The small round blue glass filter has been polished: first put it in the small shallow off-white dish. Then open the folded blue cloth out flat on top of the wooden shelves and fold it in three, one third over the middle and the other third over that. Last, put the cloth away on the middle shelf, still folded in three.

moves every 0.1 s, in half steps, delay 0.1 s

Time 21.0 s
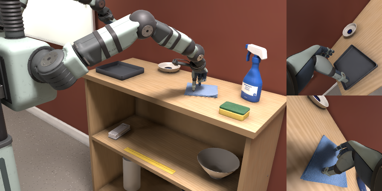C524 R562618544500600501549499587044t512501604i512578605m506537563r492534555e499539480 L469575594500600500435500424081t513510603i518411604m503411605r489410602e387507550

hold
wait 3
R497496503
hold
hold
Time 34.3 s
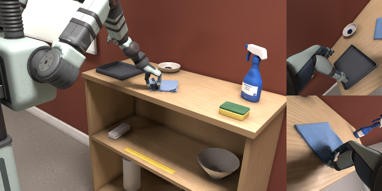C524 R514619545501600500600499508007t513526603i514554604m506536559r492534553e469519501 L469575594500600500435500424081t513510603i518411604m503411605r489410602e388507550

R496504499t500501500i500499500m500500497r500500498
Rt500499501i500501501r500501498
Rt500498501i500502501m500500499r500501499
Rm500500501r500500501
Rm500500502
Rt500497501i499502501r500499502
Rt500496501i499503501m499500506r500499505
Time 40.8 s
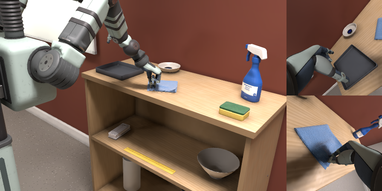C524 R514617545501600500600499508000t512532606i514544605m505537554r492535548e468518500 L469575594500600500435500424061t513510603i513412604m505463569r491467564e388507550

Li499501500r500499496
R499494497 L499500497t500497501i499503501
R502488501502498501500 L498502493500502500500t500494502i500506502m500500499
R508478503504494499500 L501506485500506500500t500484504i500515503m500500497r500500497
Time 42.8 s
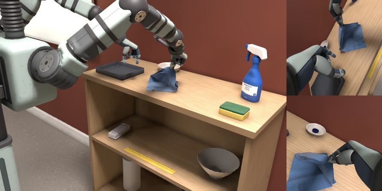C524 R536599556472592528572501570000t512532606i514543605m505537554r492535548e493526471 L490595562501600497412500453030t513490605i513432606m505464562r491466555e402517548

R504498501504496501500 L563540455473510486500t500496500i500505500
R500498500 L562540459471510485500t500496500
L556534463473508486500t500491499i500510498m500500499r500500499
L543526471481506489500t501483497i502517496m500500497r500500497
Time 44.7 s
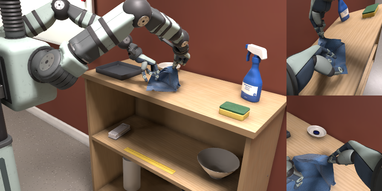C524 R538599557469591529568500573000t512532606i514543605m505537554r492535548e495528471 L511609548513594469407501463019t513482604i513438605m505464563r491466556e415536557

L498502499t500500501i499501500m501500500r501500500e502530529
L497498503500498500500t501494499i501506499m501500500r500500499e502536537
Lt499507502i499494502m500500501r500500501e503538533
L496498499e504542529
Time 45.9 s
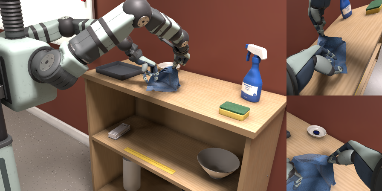C524 R538599557469591529568500573000t512532606i514543605m505537554r492535548e495528471 L511611548514595472410501457015t512480604i513442605m505464562r492466556e417557569

L497534497504492501500
L496526499
L497516501500498500500
L496508501
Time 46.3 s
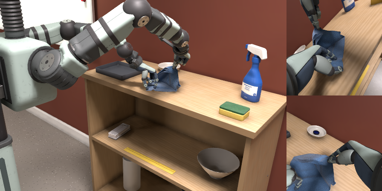C524 R538599557469591529568500573000t512532606i514543605m505537554r492535548e495528471 L511618547514596476412501452015t512480604i513442605m505464562r492466556e418560567

L496508499t500499500
Lt499499500
hold
hold
L496506499
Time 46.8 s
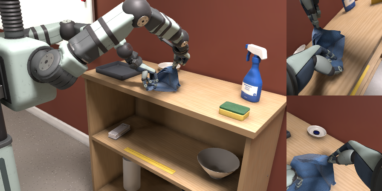C524 R538599557469591529568500573000t512532606i514543605m505537554r492535548e495528471 L511618547514596476413501451015t513480604i513441605m505464562r492466556e419560567

L496504499t499498500i500502500
Li501504500
Lt500492499i501509498m500500499r500500498
L496504501t501486497i502513496m500500497
L497502501t501486496i502512496r500500497
Lt500490497i501508498m500500497
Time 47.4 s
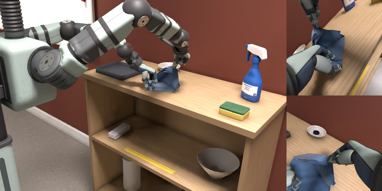C524 R538599557469591529568500573000t512532606i514543605m505537554r492535548e495528471 L511619547514596476413500452000t514471603i514453603m505464560r492466554e418560567

L496500499m500500497r500500498
L496500499i500503499r500500498
L496502499t500498500i500502500m500500497r500500498
Lt499501501i499499501r500500498
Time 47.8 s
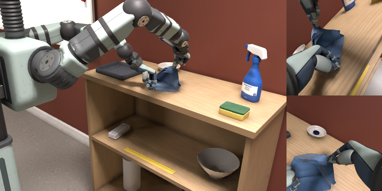C524 R538599557469591529568500573000t512532606i514543605m505537554r492535548e495528471 L511619547514596476413501451000t514466601i515457602m505464557r492466551e418560567

L496504499t499503502i499497502m500500498r500500498
Lt499504502m500499499r500499499
Li499497502m500499500
Lt499504502i499496502m500500502r500500502
Lt499505502i499494502m500501508r500501506
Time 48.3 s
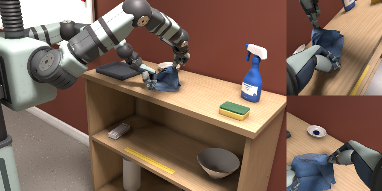C524 R538599557469591529568500573000t512532606i514543605m505537554r492535548e495528471 L511619547514596476413501451000t513467602i514456604m505463555r492465549e419560567

L496506499t500501501i500499500m500501507
L496504499t500496499i501505498m500500502r500500501
Lt501491497i502509496m500500497r500500498
Lm500500497
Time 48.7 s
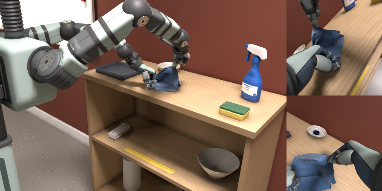C524 R538599557469591529568500573000t512532606i514543605m505537554r492535548e495528471 L511619547514596476413501452000t514466603i514457603m505464561r492466554e419560567

Lm500500497r500500498
Li501508497m500500497r500500498
Lr500500498
Lm500500497r500500498
Lt500492497r500500498
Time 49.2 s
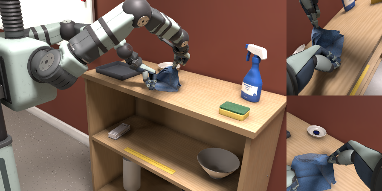C524 R538599557469591529568500573000t512532606i514543605m505537554r492535548e495528471 L511619547514596476413501451000t514465602i515457604m506464555r492466550e419560567

Lr500499498
Lm500499499
Lm500499499r500499499
L497502501
L497496501t500497499i500503499m500500502r500500501
L497492501502502501500t499503501i499496501m500501506r500501505
L500486500504504501500t499511502i498489502m500501507r500500506
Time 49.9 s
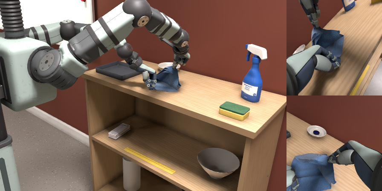C524 R538599557469591529568500573000t512532606i514543605m505537554r492535548e495528471 L511619547514596476413501452000t514465603i515457604m506463553r492465548e419560567

L502482501505506504500t499507501i498493501m500500506r500501505
L503484503508508507500t500507501i499493501m500500502r500500503
L505490504509510510500t500502500i499498500m500500502
L506492502509512510500t500504500i499496500r500500501
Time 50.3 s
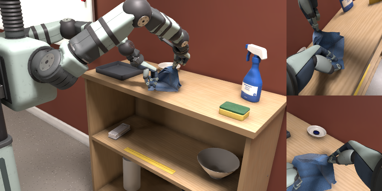C524 R538599557469591529568500573000t512532606i514543605m505537554r492535548e495528471 L512616548510597479411499455005t513473604i513448605m506464561r492466554e420558564

L506490502508512507500t500507500i500493500
L504492501506510506500t500507500i500493500
L499494502505506504500
L497496501
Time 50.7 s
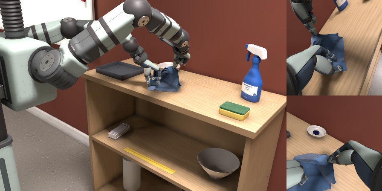C524 R538599557469591529568500573000t512532606i514543605m505537554r492535548e495528471 L514615549502599484407496462015t513480604i513441605m506464562r492466555e423556557

hold
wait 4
L494500498
hold
hold
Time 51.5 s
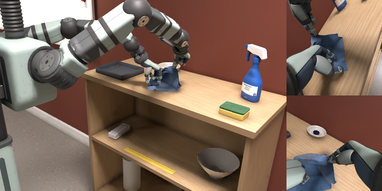C524 R538599557469591529568500573000t512532606i514543605m505537554r492535548e495528471 L514615549502599485407496463017t513482604i513439605m506464562r492466555e423556556

hold
L497504501498498499500
L499508502494494498500
L500514500493494495500
L498516499495496496500
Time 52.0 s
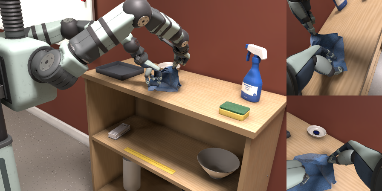C524 R538599557469591529568500573000t512532606i514543605m505537554r492535548e495528471 L514616549502599484408496462017t513482604i513439605m506464562r492466555e423557556

L496516499
L496510501
hold
hold
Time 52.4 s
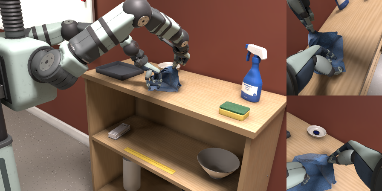C524 R538599557469591529568500573000t512532606i514543605m505537554r492535548e495528471 L515618549504598482408497460017t513482604i513440605m506464562r492466555e423559558

hold
hold
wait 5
L494506500500500500500
L494506500501498496500
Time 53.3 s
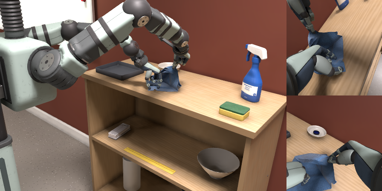C524 R538599557469591529568500573000t512532606i514543605m505537554r492535548e495528471 L515618549505598482408497460017t513482604i513440605m506464562r492466555e423559558

L494506498502498494500i499499501
hold
hold
hold
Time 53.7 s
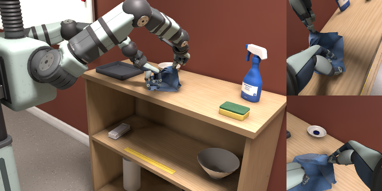C524 R538599557469591529568500573000t512532606i514543605m505537554r492535548e495528471 L515618549508598483409501459017t512482604i512441606m506464562r492466555e422559560

Lt500500501
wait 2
Lt500499500i500503500
Lt500498500i500502500
Li500503499
Lt501494499i501507498m500500499
Lt501490498i502511498m500500498r500500498
L496506501t501487497i502512497m500500497
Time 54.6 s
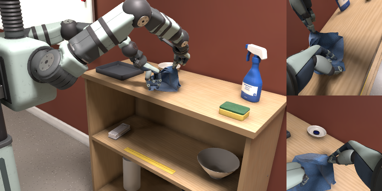C524 R538599557469591529568500573000t512532606i514543605m505537554r492535548e495528471 L515618549508598483409500459014t513480605i513444605m506464562r492466555e422559560

Lm500500497r500500497
Lt500493498i500505498m500500497
Lm500500497r500500498
L496504499r500500498
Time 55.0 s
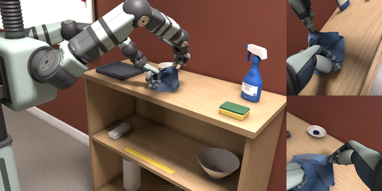C524 R538599557469591529568500573000t512532606i514543605m505537554r492535548e495528471 L515619549508598483409500459000t514468602i514455602m506464558r492466552e422559560

Lt499498500i500502500m500500497r500500498
Lt499500501i500500501r500500498
L496506499t499502501i500499501r500499498
Li500498501m500499499
Lt499500500i500501500m500499500
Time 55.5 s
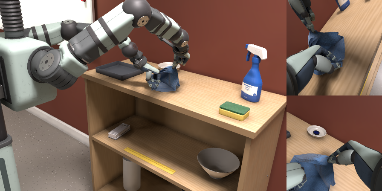C524 R538599557469591529568500573000t512532606i514543605m505537554r492535548e495528471 L515619549508598483409500459000t514468602i514455603m506463554r492465549e422559560

Lt499499500i500502500r500499500
Lt500496499i501504499r500499499
Lt500495499i501505498m500500499
L496506501
Lt500495499m500500498r500500499
hold
Li501505498
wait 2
Li500506498
L496506499
Lt500495498
Lt500494498
hold
R499496497498500499500
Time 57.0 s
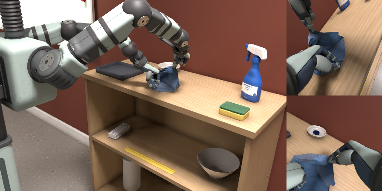C524 R538599557469591529568500573000t512532606i514543605m505537554r492535548e495528471 L515619549508598483409500459000t514468603i514456604m506463553r492464547e422559560

R502490494499498497500
R510482489498498495500
R517474483494498494500
R523464478490498492500
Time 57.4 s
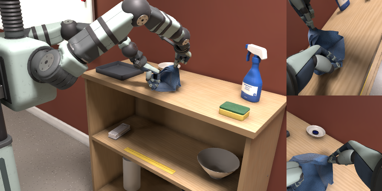C524 R540596555471592527568499574000t512532606i514543605m505537554r492535548e495527470 L515619549508598483409500459000t514468603i514455604m506463553r492464547e422559560

R527458474491498490500
R530454470490498488500
R532454471490498488500
R529458474491498490500
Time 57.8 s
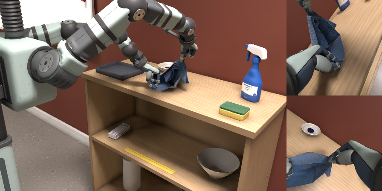C524 R547588549478595520567500575000t512532606i514543605m505537554r492535548e492524470 L515619549508598483409500459000t514468603i514455604m506463553r492464547e422559560

R526464480491498490500 L496506501
R524468487493498491500
R519474494494498494500
R516478497496500494500
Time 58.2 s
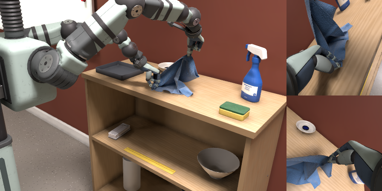C524 R553581545484598514565500576000t512532606i514543605m505537554r492535548e490522471 L515619549508598483409500459000t514468603i514455604m506463553r492464547e422559560

R513480498496500494500
R509484499
R506490500497500497500
hold
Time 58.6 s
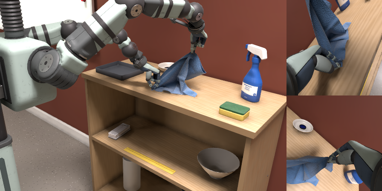C524 R556578545486598512565500576000t512532606i514543605m505537554r492535548e490522474 L515619549508598483409500459000t514468603i514455604m506463553r492464547e422559560

hold
R498498499
hold
hold
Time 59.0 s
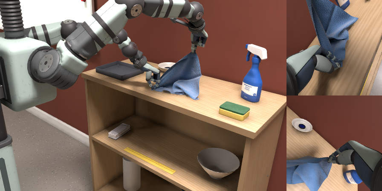C524 R556577545487599511565500576000t512532606i514543605m505537554r492535548e490522474 L515619549508598483409500459000t514468603i514455604m506463553r492464547e422559560

hold
hold
hold
hold
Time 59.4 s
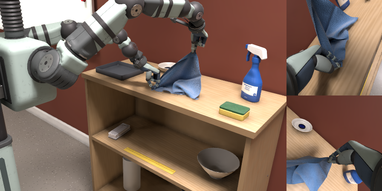C524 R556577545487599511565500576000t512532606i514543605m505537554r492535548e490522474 L515619549508598483409500459000t514468603i514455604m506463553r492464547e422559560

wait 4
R500496500 L496498501501500498500
R503492499501502498500 L495490502501500496500
R504488499501502496500 L495472507503502492500
R504482499504502495500 L496456511502504488500
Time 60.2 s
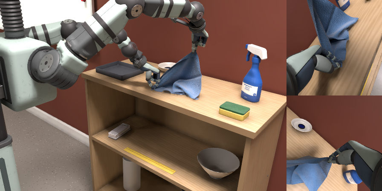C524 R557577545488599511566500575000t512532606i514543605m505537554r492535548e490523474 L515618549509598483409502459000t514468603i514455604m506463553r492464547e421558561

R508474501505502493500 L497438520504504484500
R512470502506504489500 L501428526507504481500
R517468506507504488500 L509418535510504478500
R519464507507504486500 L513416539511506476500
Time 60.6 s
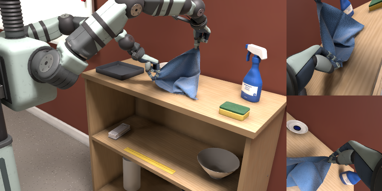C524 R560573546493599515567494574000t512532606i514543605m505537554r492535548e489522474 L515607553519597486408512462000t514468603i514455604m506463553r492464547e417553567

R521462508508506484500 L516414544511506474500
R519462507508506484500 L515414546514506473500e480484520
R518460509508506484500 L515414546514506473500
R519462511508506484500 L517418547514506473500
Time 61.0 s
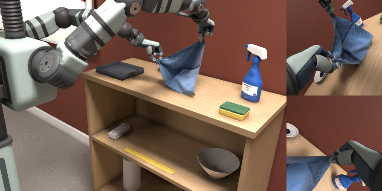C524 R565565547504598520568483571000t512532606i514543605m505537554r492535548e489521475 L519589562535593494411532468000t514468603i514455604m506463553r492464547e412547571

R522466515508506484500 L520422550515506471500
R524470515508504484500 L523428553513506469500
R525474520509504482500 L528434557514506467500
R524476522511504483500 L529438560515506465500
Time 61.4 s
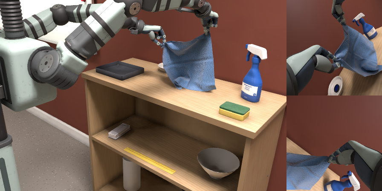C524 R571558550516595525568471567000t512532606i514543605m505537554r492535548e488522477 L525572572553585501418552476000t514468603i514455604m506463553r492464547e408545574

R526476522511504483500 L529440560517504466500
R526478522511504483500 L529442560517504466500
R522478521511502483500 L528448553513504469500
R518482515507502486500 L522456544512504472500
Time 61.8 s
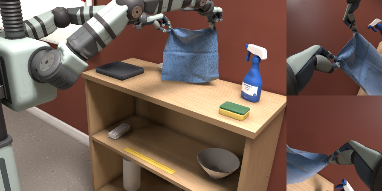C524 R577554556528591531566458563000t512532606i514543605m505537554r492535548e490525481 L532559585572569508432572486000t514468603i514455604m506463553r492464547e410548575

R511486510506502489500 L514466533509504480500
R506490506505502493500 L508478520507502488500
L499490508503500492500
R496498501 L496496501
